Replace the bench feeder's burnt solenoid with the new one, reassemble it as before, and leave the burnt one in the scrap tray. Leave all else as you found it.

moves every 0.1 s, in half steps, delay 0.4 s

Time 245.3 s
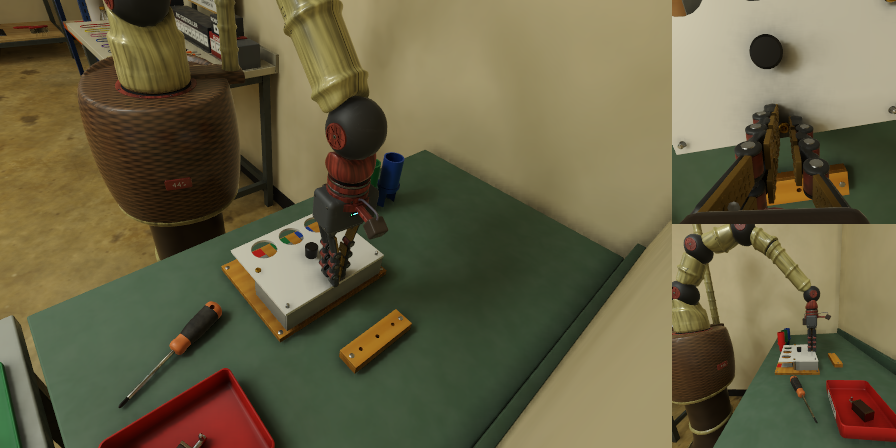C540 R513623366499600500584501554009e460480420

R498500503500618500500
R497502505500622500500
R497502505498622499500
R497502505501620498500
R497502505501620498500
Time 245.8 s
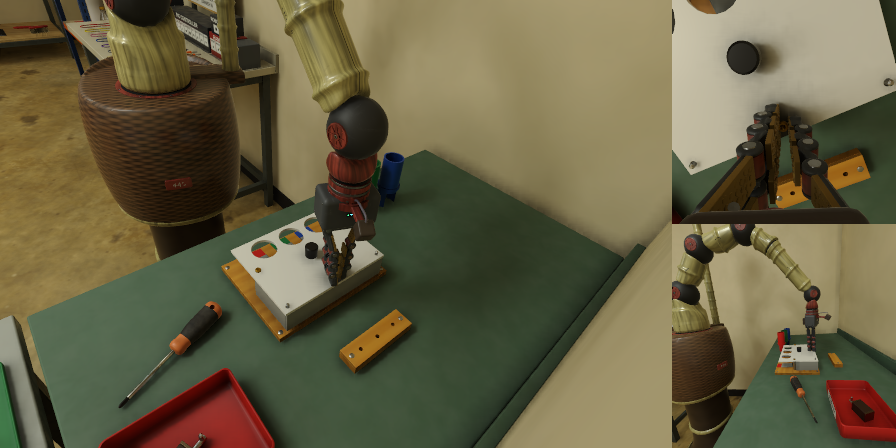C540 R514622365500600500598500521007e460480419

R497502505500620500500
R496502507500620500500
R496502507501622498500
R496502507501622498500
R496502507501620498500
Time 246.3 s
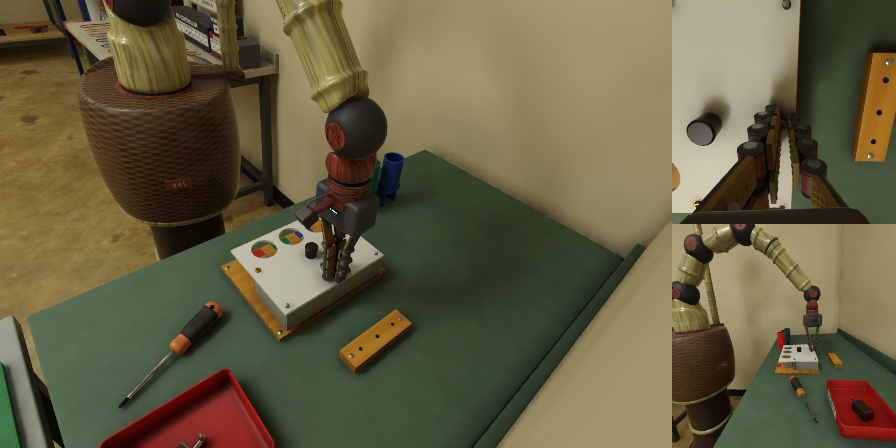C540 R514622365500600500561500421006e460480420

R496502507500620500500
R497502508502620501500
R497502508501620498500
R496502509501620498500
R497500508501620498500
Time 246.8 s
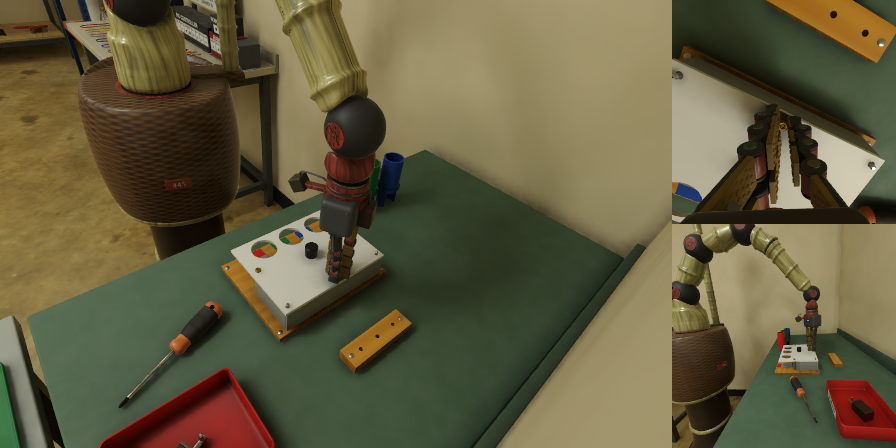C540 R513622365500600499455499411006e460480420

R497500508500622500500
R499500509500622500500
R499500509501620498500
R500500507501620498500
R500500507501620498500
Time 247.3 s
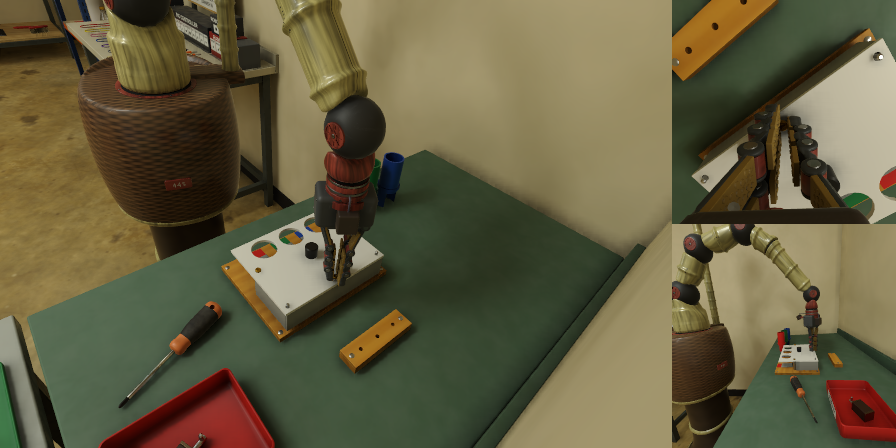C540 R513622365500600499400500501006e460480420

R500500507501620498500
R500500507500620500500
R498500506500620500500
R498500506501612498500
R498500506501572498500
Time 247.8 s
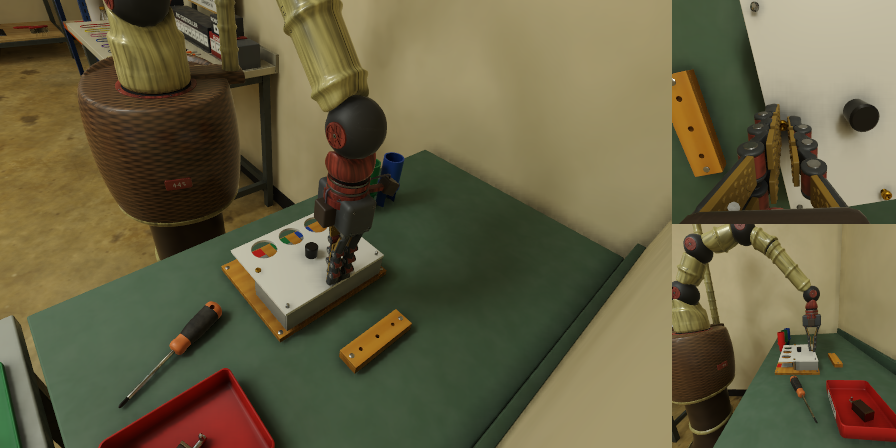C540 R513622365499600499458500591006e460480420

hold
hold
hold
hold
R498500506503502499508
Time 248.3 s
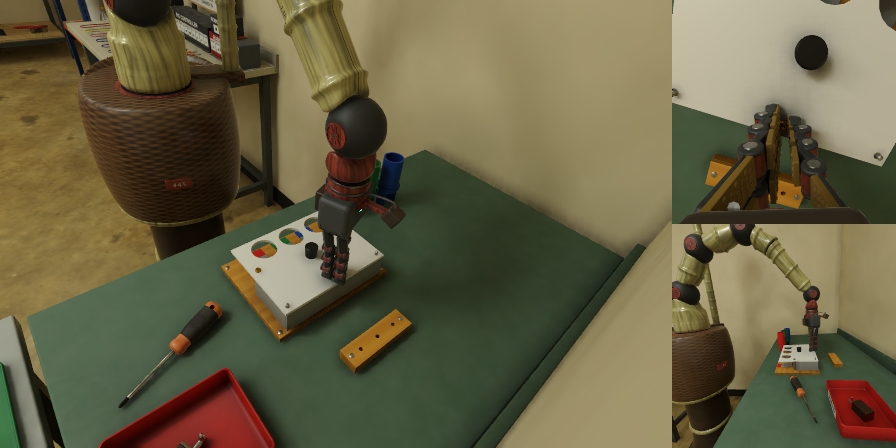C540 R513622365500600500551501586006e460480420

hold
R497500505500492500500
R497498505500450500500
R497496505503408499500
R496496502503388499500
R496494500502382501500
R497494501500382500500
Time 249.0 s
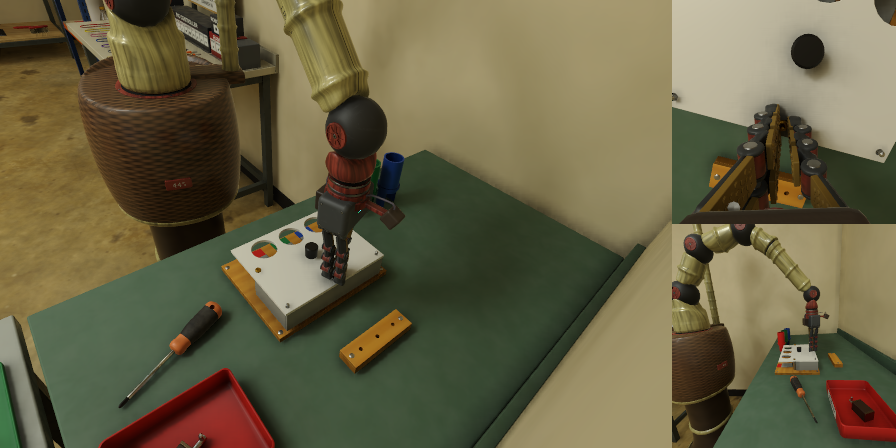C540 R513622366500600499550501587007e460480420

R497496501501382498500
R497496501501382498500
R497496501500382500500
R497496501500382500500
R496496502500382500500
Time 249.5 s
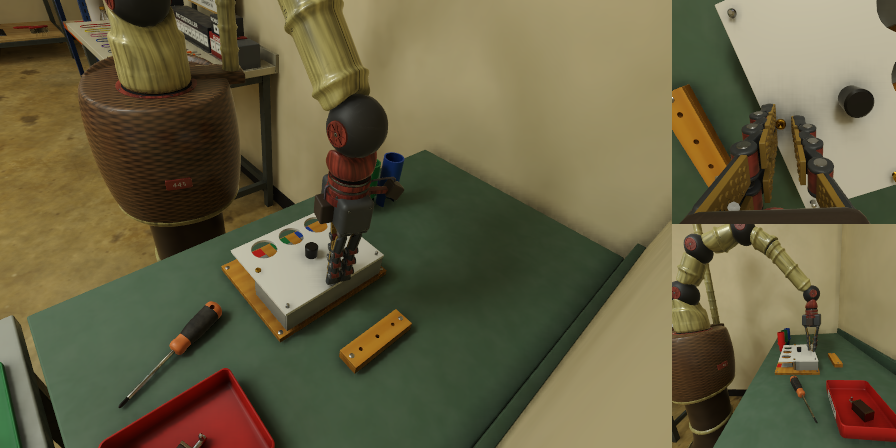C540 R513622366499600500453500588014e460480420

R496496500502382501500
R497496501502382501500
R497496501501384498500
R498496499501384498500
R497496501500382500500
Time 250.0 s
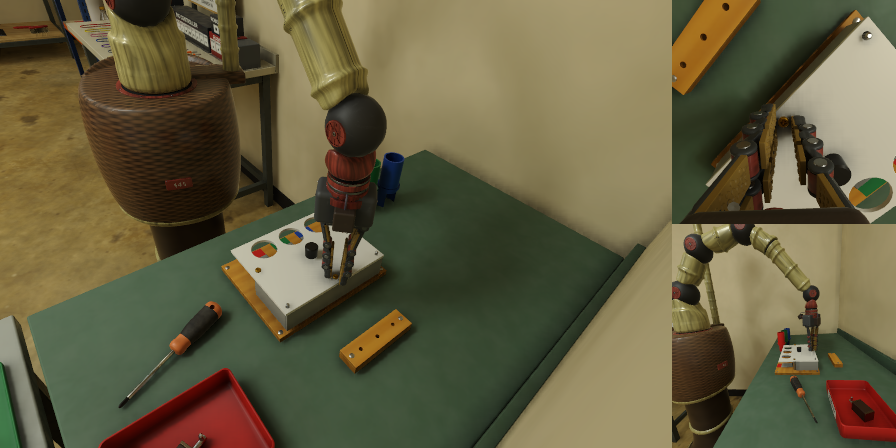C540 R513622366500600499400500496014e460479420

R499496502500382500500
R499496502500382500500
R499496502500382500500
R499496502501382498500
R499496502501382498500
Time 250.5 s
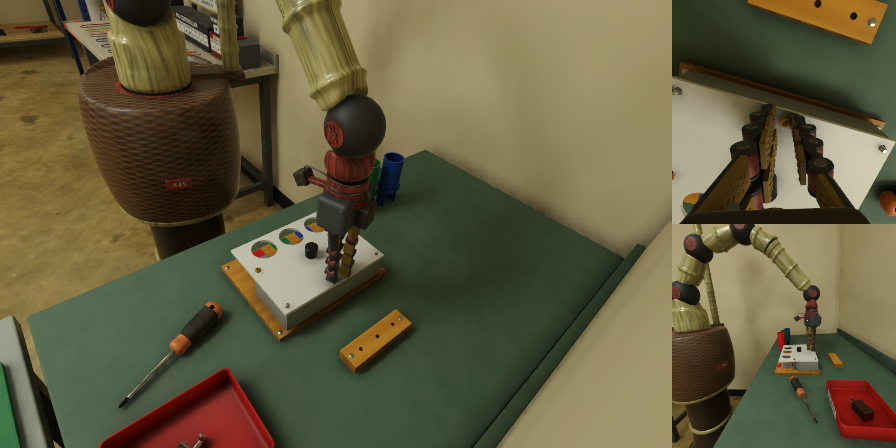C540 R513622365500600500459500409014e460480420

R499496502500382500500
R499496502500384500500
R499496502500384500500
R496498502501382498500
R496498502501382498500
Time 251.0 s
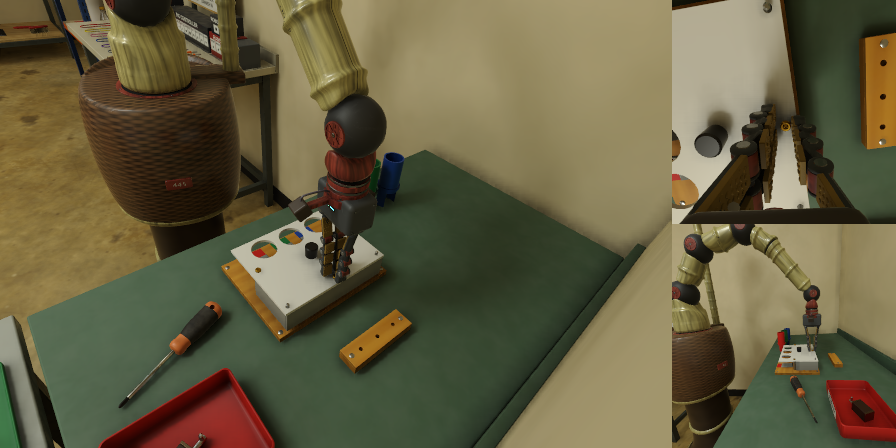C540 R513622366500600500565500424014e460480420

R496500502500390500492
R499500502500430500500
R499502502500474500500
hold
hold
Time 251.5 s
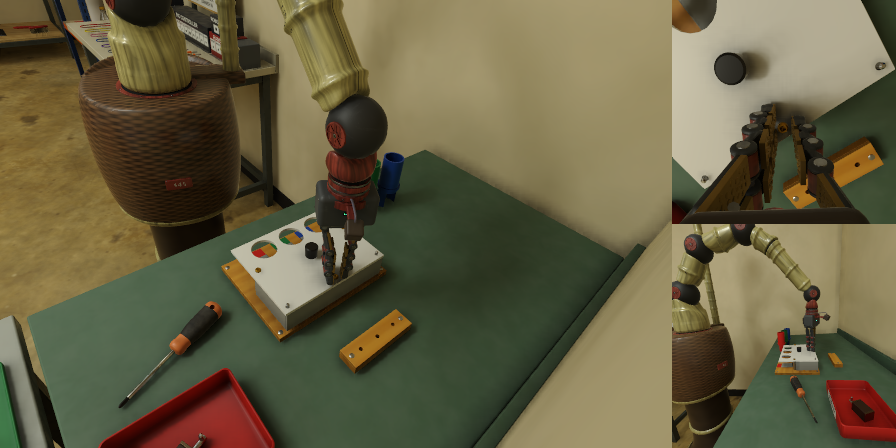C540 R513622366500600501597500524014e460480420

hold
hold
R501498503501502498497
hold
hold
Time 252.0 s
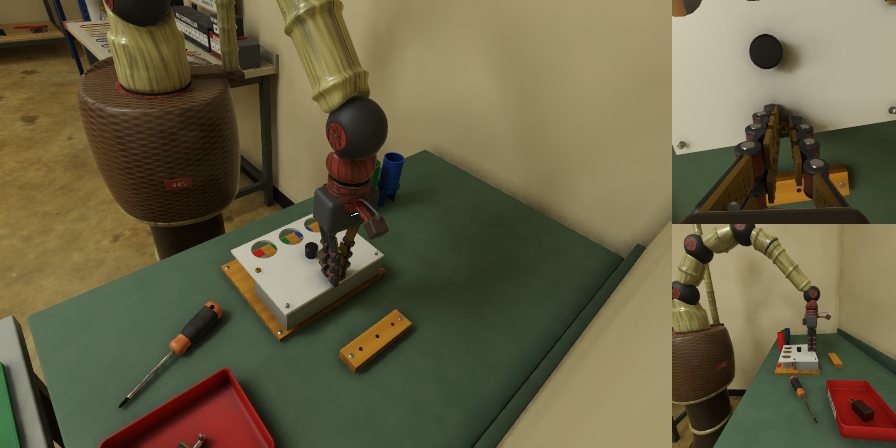C540 R513623366499600500584501554009e460480420

R501498503499550497500
R501498503499600497500
R501498503500618500500
R501498503500620500500
R499498502498620499500
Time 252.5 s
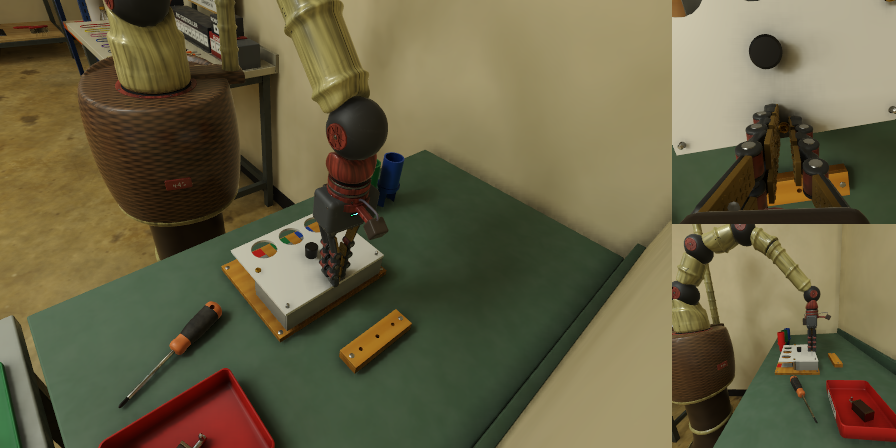C540 R513623366499600500585501553008e460480419

R497498501498620499500
R496498502500620500500
R496498502501620498500
R493498503500620500500
R493498503500618500500
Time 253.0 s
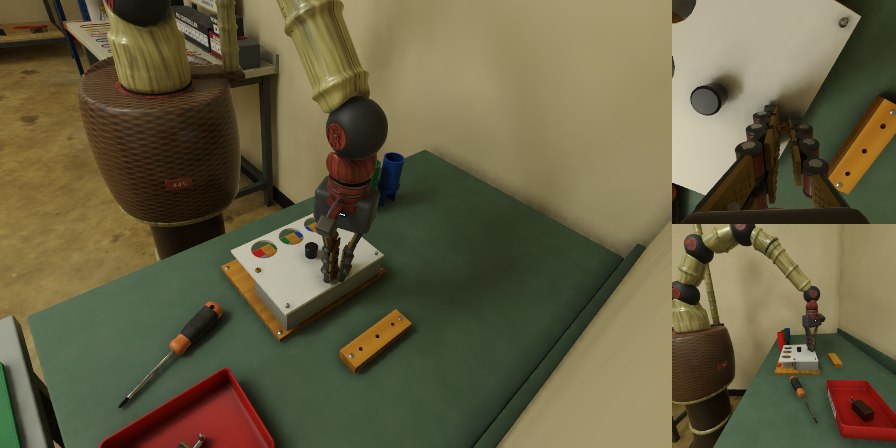C540 R514623366500600500589500455008e460480420

R492498505500618500500
R494498506500618500500
R493498507502618501500
R493498507502618501500
R496500507500618500500
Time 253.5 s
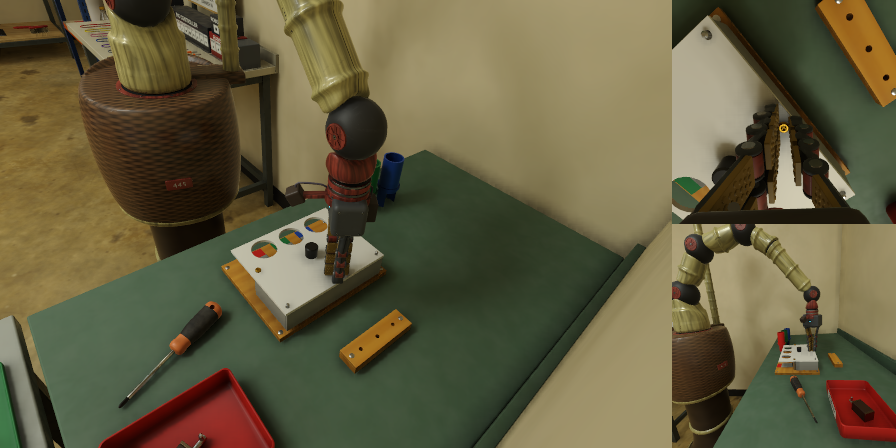C540 R514623365500600499497499400008e460480420

R497500508500618500500
R497500508501618498500
R497500508501618498500
R497498508503618499500
R498498506502616501500
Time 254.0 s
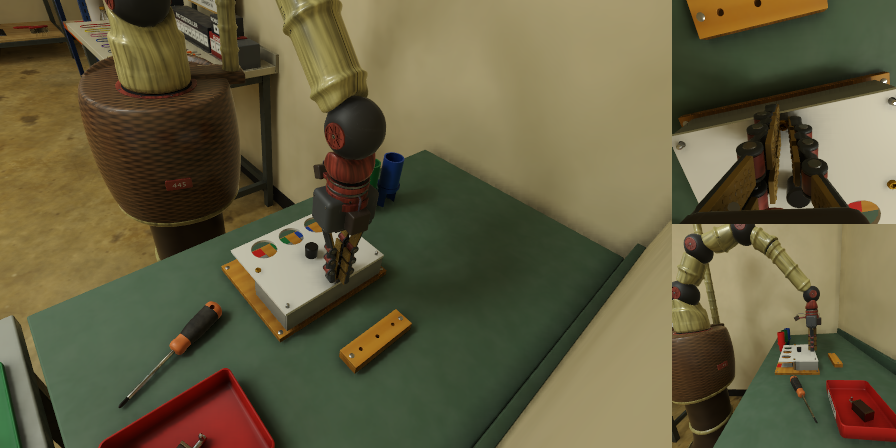C540 R513623365500600499409499459007e460480420

R498498506500616500500
R498498506500618500500
R498498506501618498500
R498498506501618498500
R498498506500618500500
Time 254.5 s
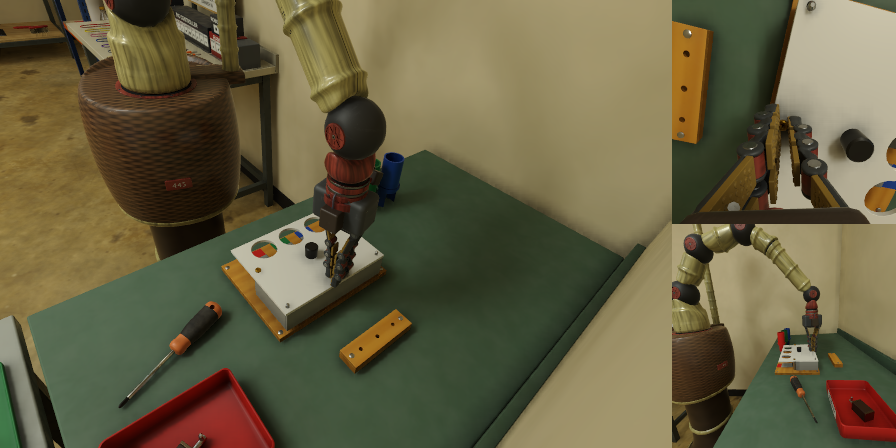C540 R513623365499600500424500564007e460480420

R498498506500610500500
R498498506500568500500
R498498506502524501500
R497496501500492500500
hold
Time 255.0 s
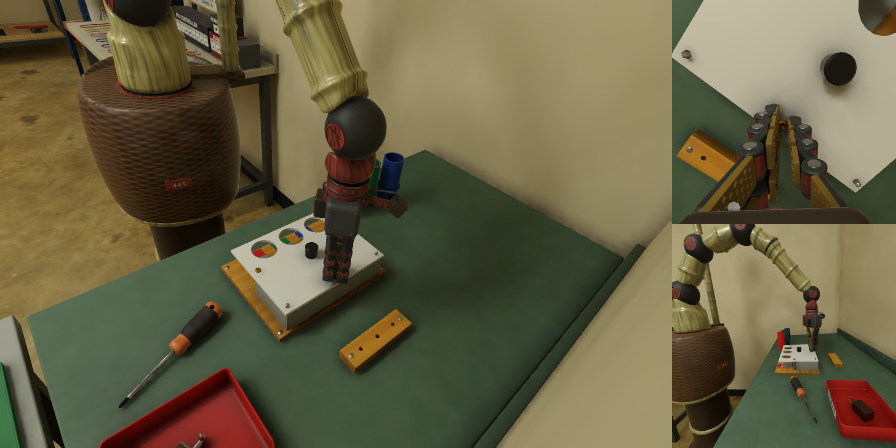C540 R513623365500600500525500597007e460480420

hold
hold
hold
R498496503503500499500
R497496505503500499508
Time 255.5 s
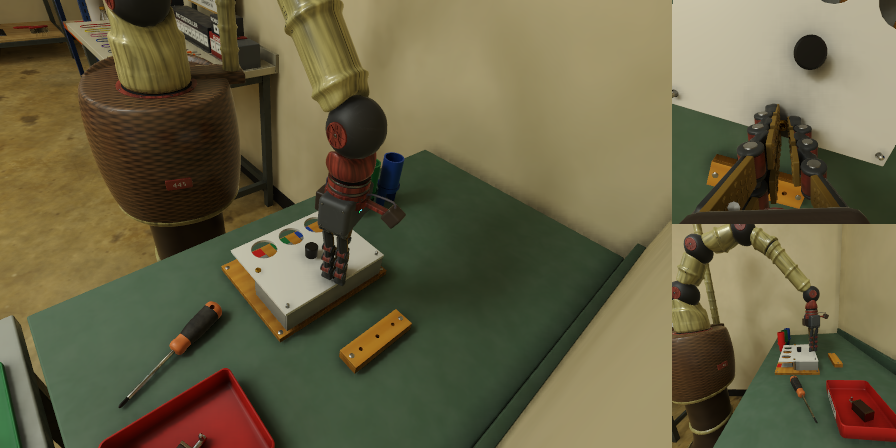C540 R513623365500600499549501587006e460480420

hold
R497496505501490498500
R497496505503450499500
R497498505502410501500
R496500502500392500500
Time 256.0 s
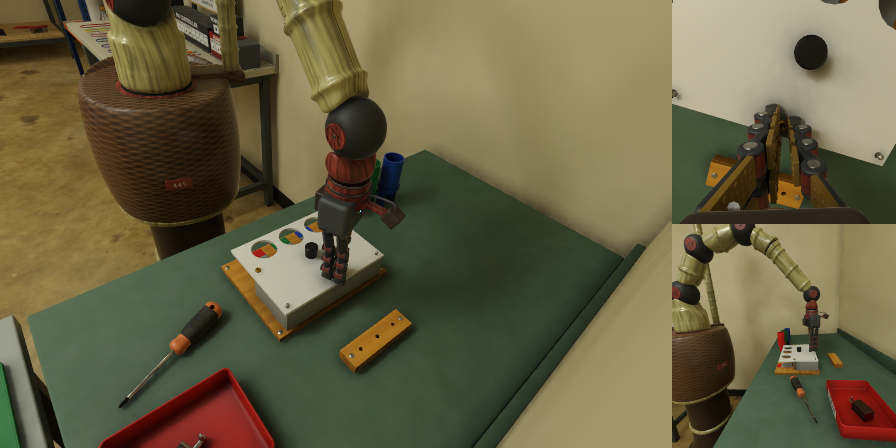C540 R513623365500600500549500587006e460480420

R497500501501394498492
R496500502503432499500
R497500501502476501500
R499500502500496500500
hold
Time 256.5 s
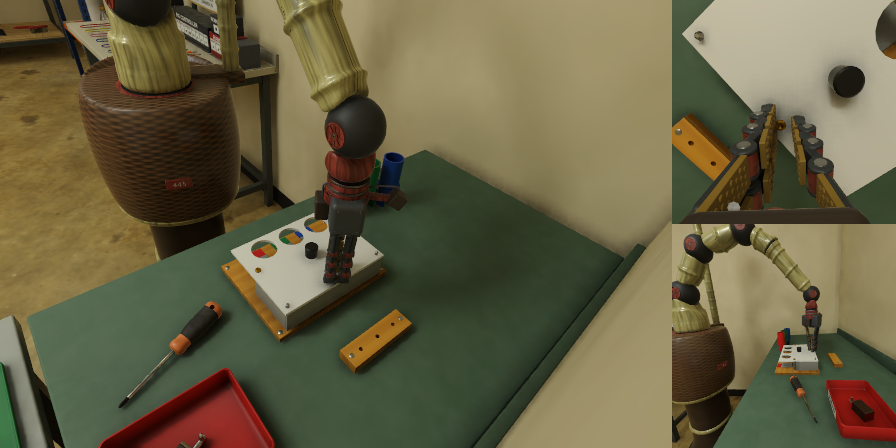C540 R513622366500600500484500599014e460480420

hold
R496498507
hold
R496498507500502500497
hold
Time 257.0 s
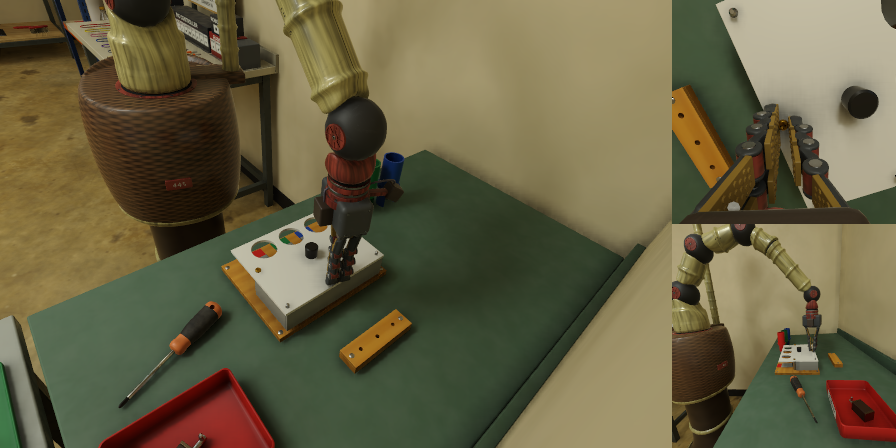C540 R513623365500600500464500593008e460480419

hold
R497498505503526499500
R497498505503550499500
R498498506502552501500
R498498506502544501500
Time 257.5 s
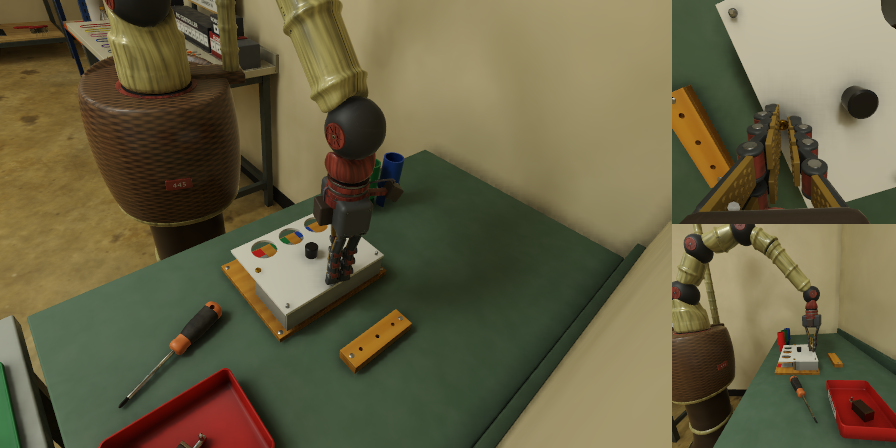C540 R513623365500600499464501593007e460480420

R496498507501528498500
R496498507501512498500
hold
hold
R497496501500500500500
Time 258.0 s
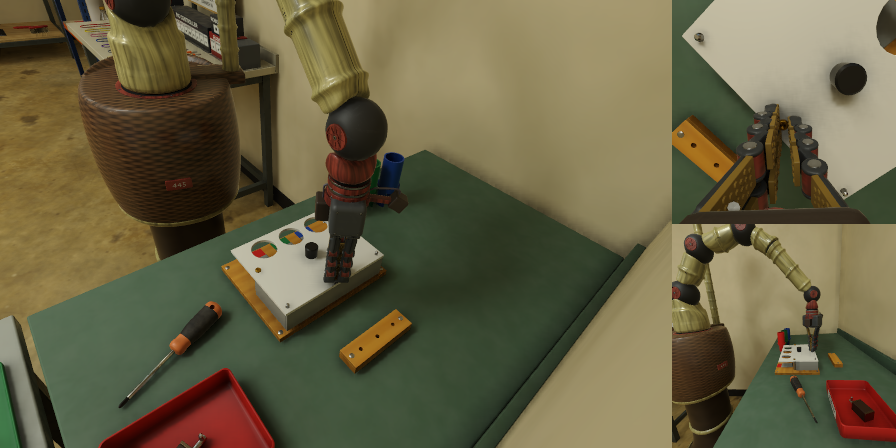C540 R513623365500600500499500600007e460480420

hold
hold
hold
R497496501500500500500
hold
hold
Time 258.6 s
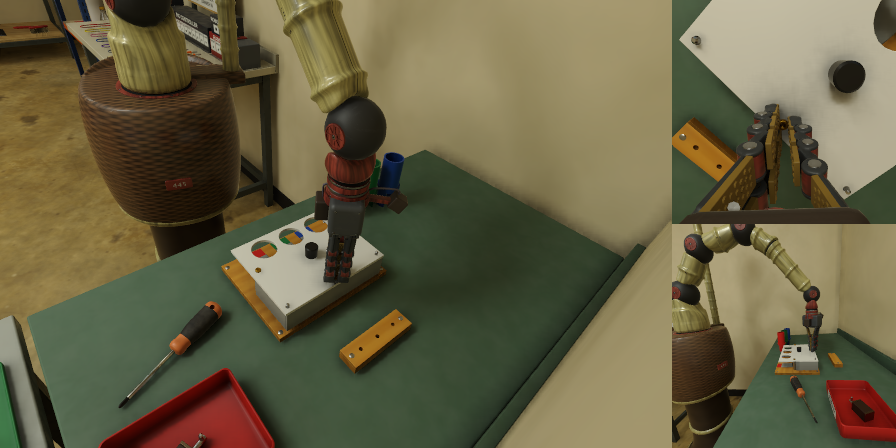C540 R513623365500600500500500600007e460480420

hold
R496498502500502500508
R496498507
R496498507502502501500
hold
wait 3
